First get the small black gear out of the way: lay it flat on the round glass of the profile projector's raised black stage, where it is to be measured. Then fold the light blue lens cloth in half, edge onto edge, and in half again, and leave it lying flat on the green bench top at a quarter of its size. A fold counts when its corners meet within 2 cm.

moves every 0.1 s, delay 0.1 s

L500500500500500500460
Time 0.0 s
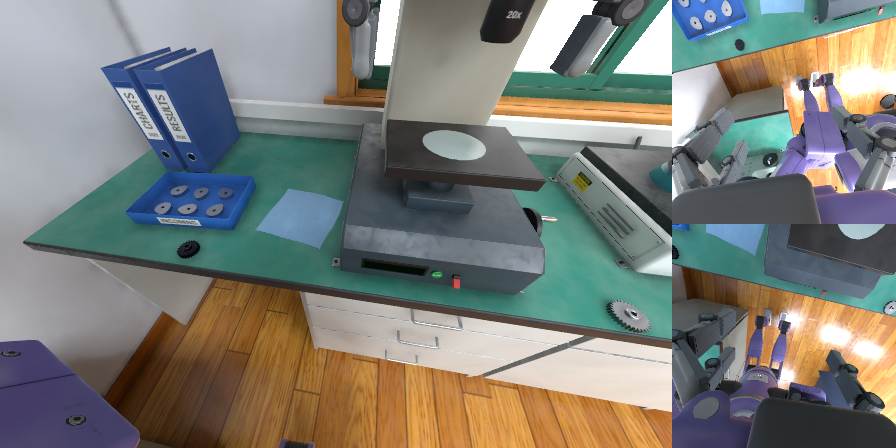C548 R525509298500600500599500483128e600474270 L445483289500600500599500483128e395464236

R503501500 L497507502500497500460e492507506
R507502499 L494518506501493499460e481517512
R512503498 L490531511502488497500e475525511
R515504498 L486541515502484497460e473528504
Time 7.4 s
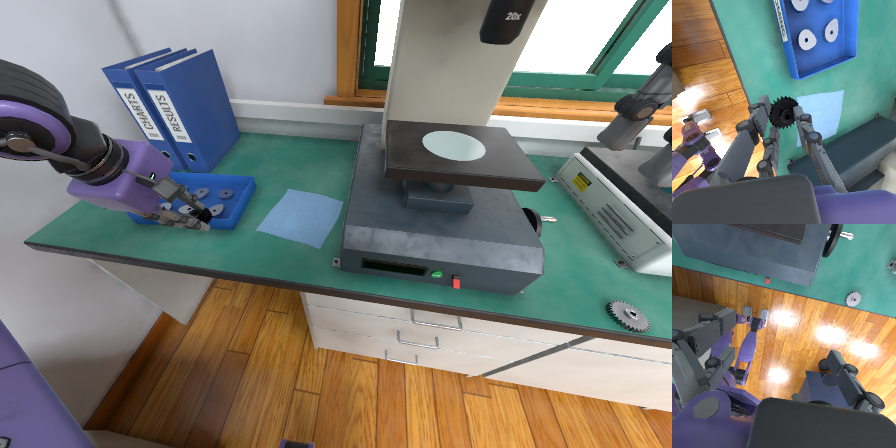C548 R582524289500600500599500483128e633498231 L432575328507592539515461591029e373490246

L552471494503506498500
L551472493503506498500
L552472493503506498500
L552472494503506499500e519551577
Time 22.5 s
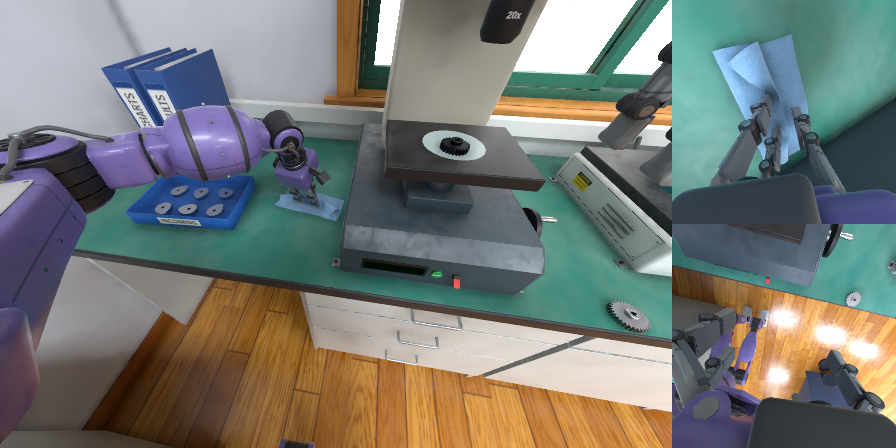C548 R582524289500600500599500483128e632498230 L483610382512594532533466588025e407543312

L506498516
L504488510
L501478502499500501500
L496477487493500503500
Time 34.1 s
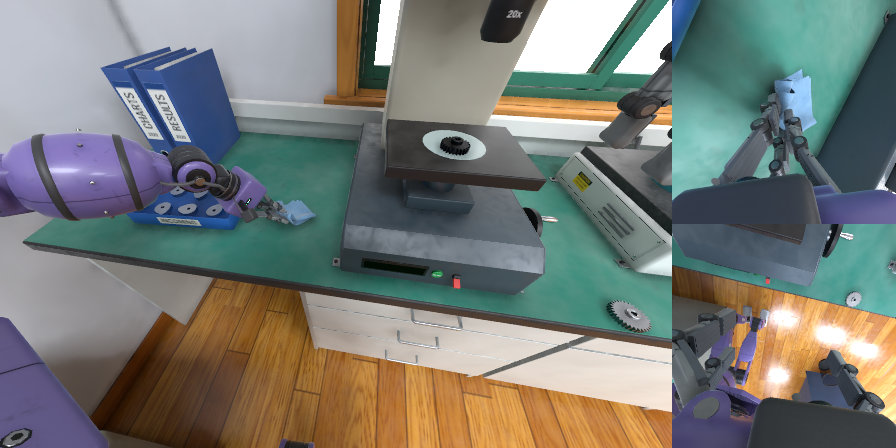C548 R582524289500600500599500483128e632498230 L461609362544582537562443553002e376533283

hold
hold
hold
L499499498500500500530
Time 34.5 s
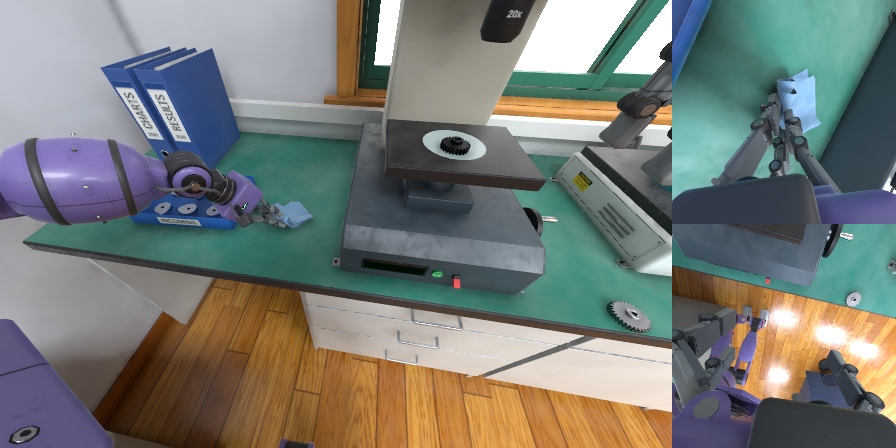C548 R582524289500600500599500483128e632498230 L460610360544582537562443553002e376532282

L497498497
L494498495
L491497492
L488494490
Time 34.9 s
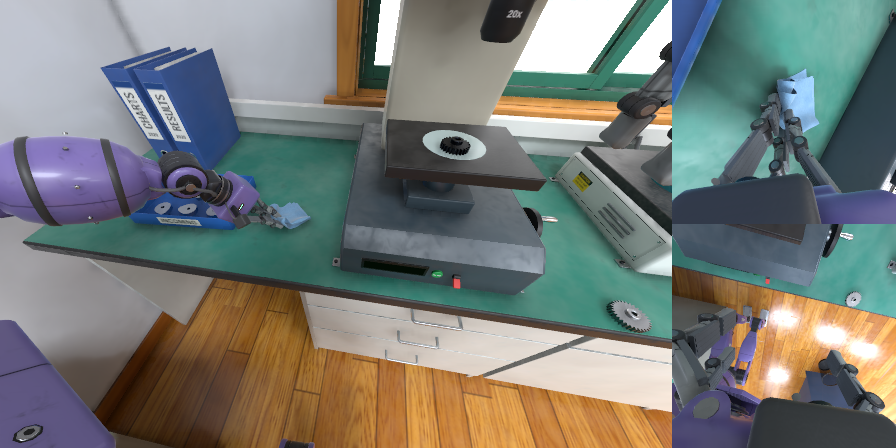C548 R582524289500600500599500483128e632498230 L458610359544582537562443553002e375530281

L487489489500500501500
L490484491496500505500
L495480496491500510500
L502480502487500514500
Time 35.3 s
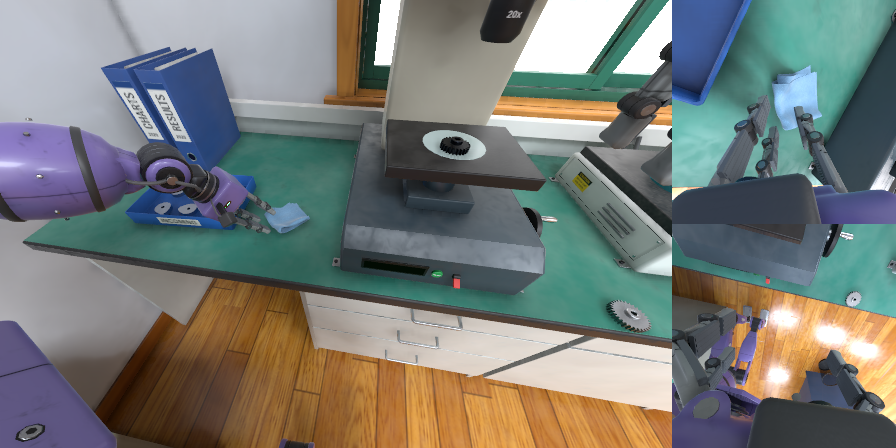C548 R582524289500600500599500483128e633498231 L453604355539586534565448556032e373524277

L506482506485500516500
L511488510485500517500
L516495513486500516500
L517499514489500514500
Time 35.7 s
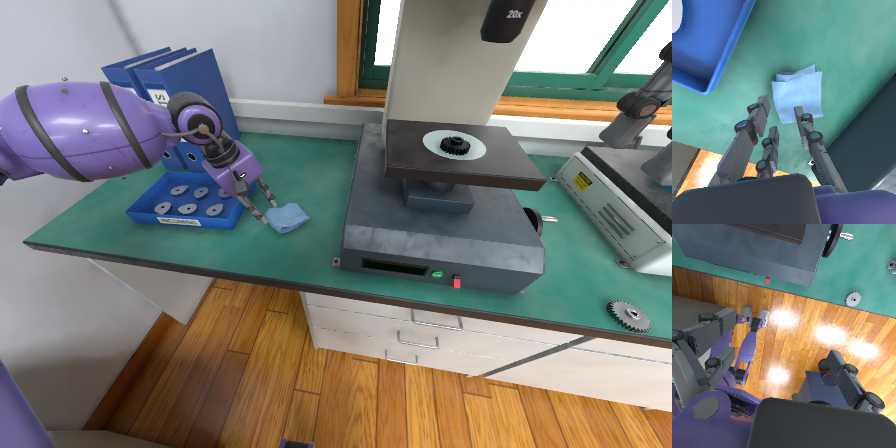C548 R582524289500600500599500483128e633498231 L456597357518597514574477564032e381530290

L515501513491500512500
L512502509493500509500
L509501506495500507500
L505500504
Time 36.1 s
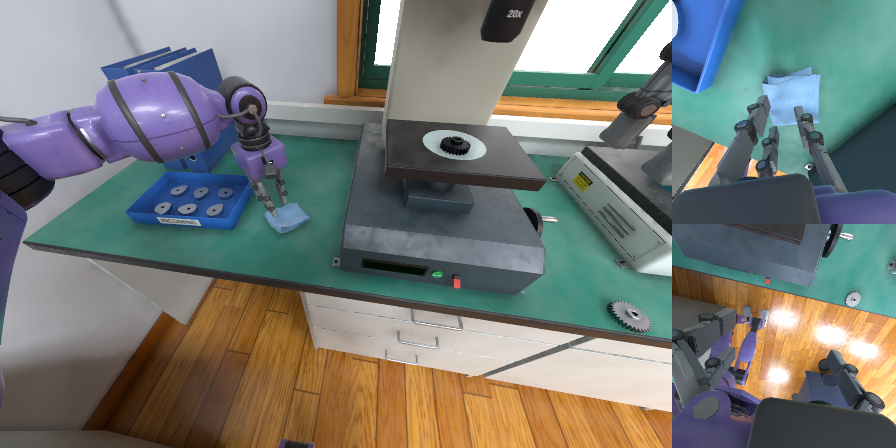C548 R582524289500600500599500483128e632498230 L462598362502600501576498565032e396536305

hold
L500500500500500500500
hold
L500502500500501500500
L502510498500505500500e500500500
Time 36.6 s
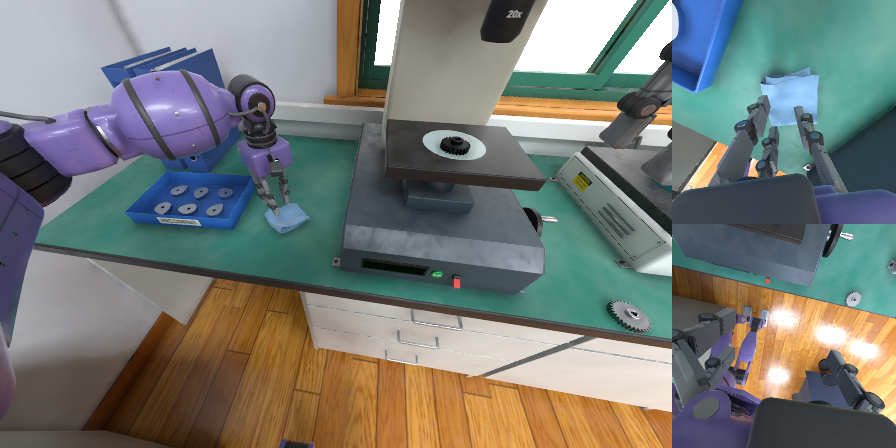C548 R582524289500600500599500483128e632498230 L463598363500600500576500565032e399537308

L503519497500508500500
L503524498500508500500
L502527498500506500500
L501523499
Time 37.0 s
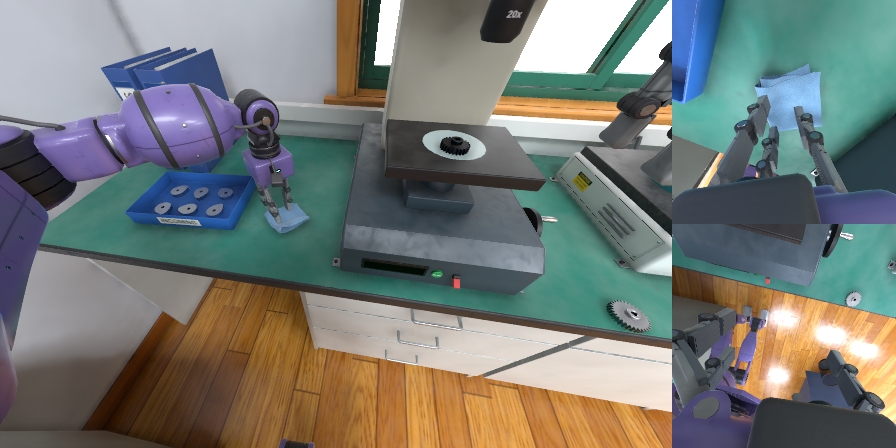C548 R582524289500600500599500483128e632498230 L464605362500600500582500558032e400539308

L501516500
L500508500
hold
hold
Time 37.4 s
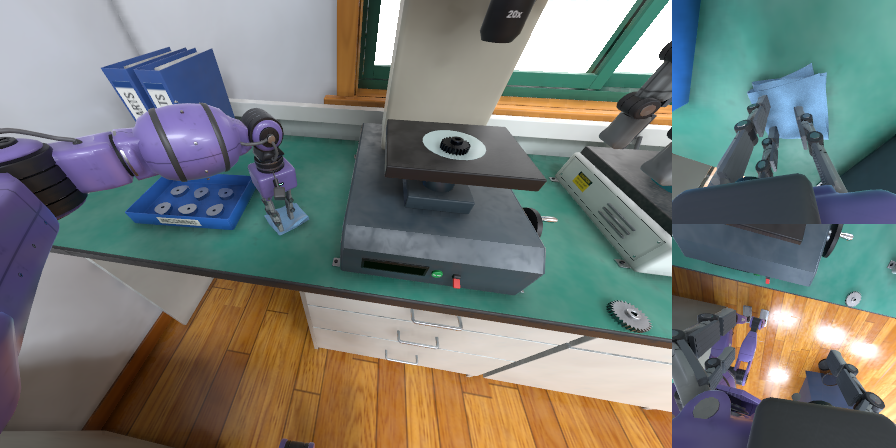C548 R582524289500600500599500483128e632498231 L464612362500600500583500556032e400542308

hold
L500492500
L499479499
L497464499
